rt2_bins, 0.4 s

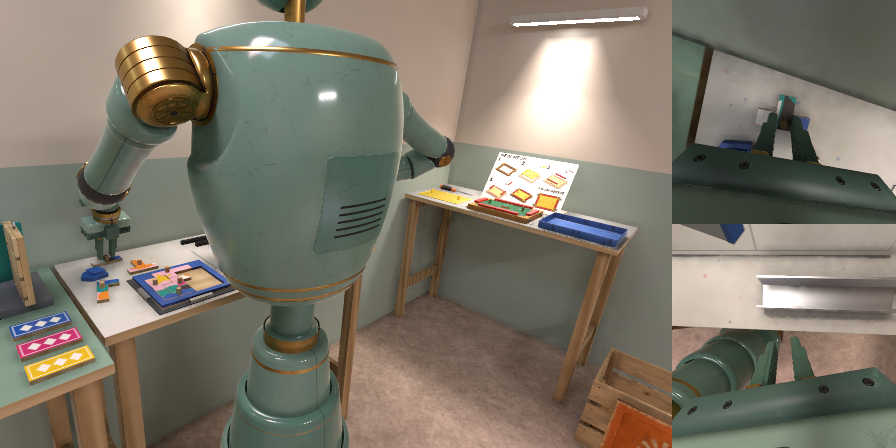R 215 -296 71, 25 7 -97, 26 -97 0, 20. L 602 198 30, 26 3 -97, 9 -100 0, 21. Base. Camera -574 494 516, 65 -69 -32, -71 -70 8

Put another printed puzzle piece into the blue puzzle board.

0 128 128 128 128 128 128 209 128 128 122 128 128 128 207 128 128 128
